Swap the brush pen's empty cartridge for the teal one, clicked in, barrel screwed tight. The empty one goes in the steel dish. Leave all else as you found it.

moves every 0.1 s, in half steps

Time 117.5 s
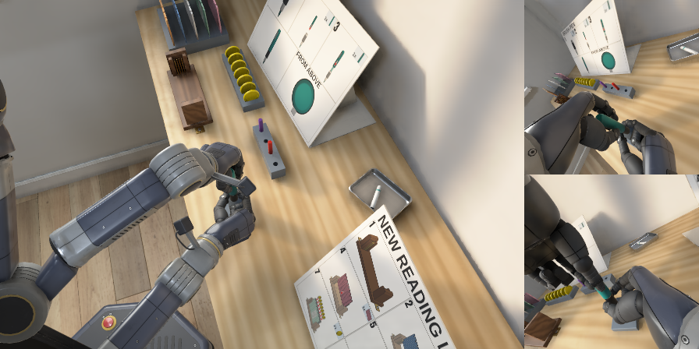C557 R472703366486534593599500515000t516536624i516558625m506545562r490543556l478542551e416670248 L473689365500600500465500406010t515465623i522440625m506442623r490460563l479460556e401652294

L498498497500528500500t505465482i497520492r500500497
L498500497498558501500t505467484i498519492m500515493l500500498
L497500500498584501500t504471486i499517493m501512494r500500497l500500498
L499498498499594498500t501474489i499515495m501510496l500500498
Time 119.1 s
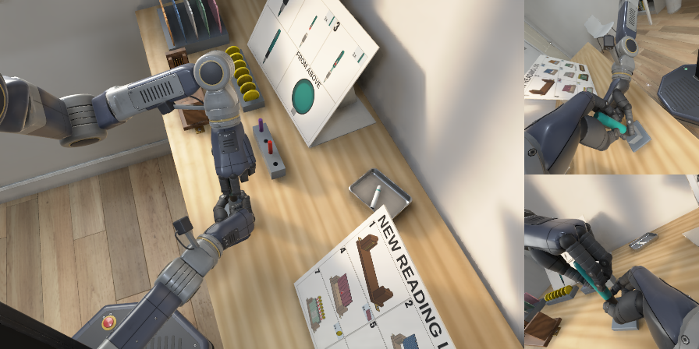C557 R472703366486534593599500515000t516536624i516557625m506545562r490543556l478542551e416670248 L473689365500600500488500599009t515465623i524440625m505442624r489457556l478458551e399660385

L499498496500588500500t501484494i498510496m500507496e569440566
L499498496498560501500t500496499i499503499m500502499e548448549
L498498497500530500500t500501500i499498500m500499500e523464531
L498498497499506498500t500502500i500497500m500497500
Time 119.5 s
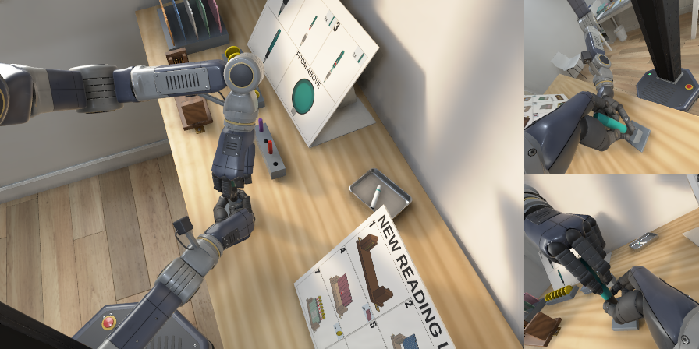C557 R472703366486534593599500515000t516536624i516557625m506545562r490543556l478542551e416670248 L473689365500600500527500596012t515467624i524438625m505441624r489457556l478458551e410649396

L498500497500484500500t500503500i500497500m500496500
L498500497500448500500t500504500i500496500m500494500r500500501
L498498497500418500500t500507500i500494500m501493501r500501502l500501501e429542468
L498496497500408500500m501494501r500502506l501502505
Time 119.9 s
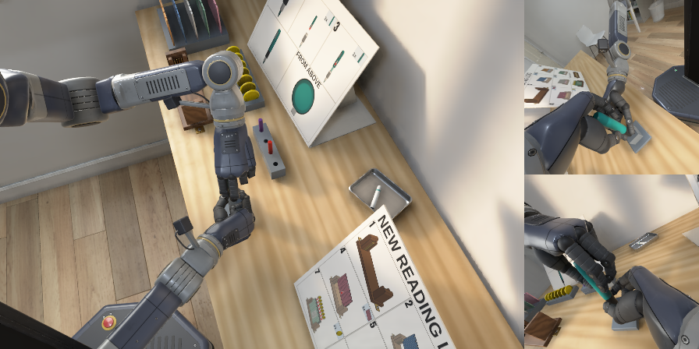C557 R472703366486534593599500515000t516536624i516557625m506545562r490543556l478542551e416670248 L473689365499600500482500598024t515472624i524433625m506434625r490458557l478459552e400654392

L498496497502406499500t500504501r500501504l500502504
L499498496502406499500r501502504l501501506
L499498496500406500500r500501505e456556386
L499498496500410500500l501501504
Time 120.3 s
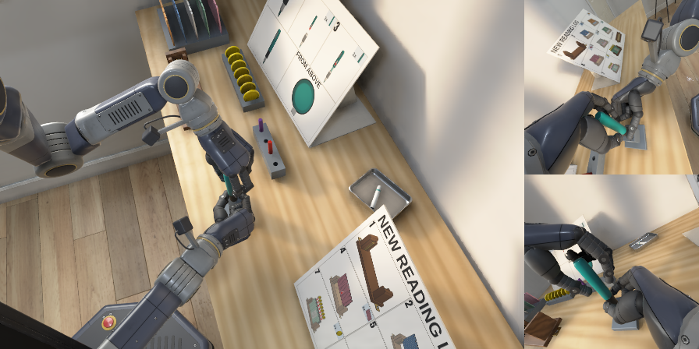C557 R472703366486534593599500515000t516536624i516557625m506545562r490543556l478542551e416670248 L473689365500600499422501562029t515475624i524431625m506432625r490460564l479460558e387666372

L499498496501414502500l500500502
L500496497503424500500l500500501
L500496497502434499500e537504331
L498498494501436502500e523488363
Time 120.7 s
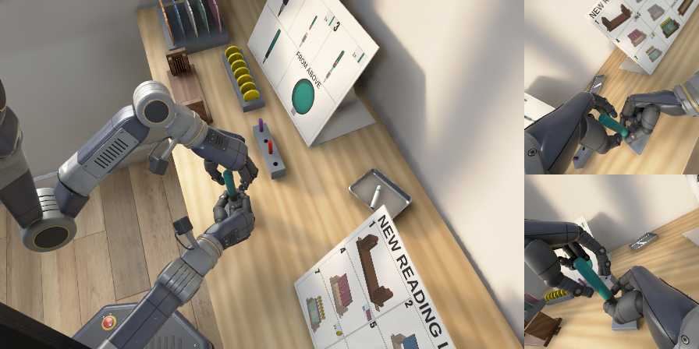C557 R472703366486534593599500515000t516536624i516557625m506545562r490543556l478542551e416670248 L473688365501600499400501510029t515475625i524431625m506432625r490460565l478461560e390672337

L494504492501426504500e497480398
L495502496501414502500e489474408
L496502495501408502500
L498500494501406502500e515462412
